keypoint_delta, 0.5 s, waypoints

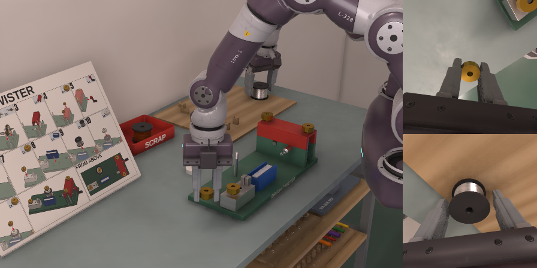R 191 755 1943, -7 99 12, -87 0 -49, 71. L 20 682 1171, 0 100 -1, 100 0 5, 28. Base. Camera 790, 1 43 90, 100 -2 0

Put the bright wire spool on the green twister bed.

R501500500480500489518500510 L500500500490499499510500500 B500500500
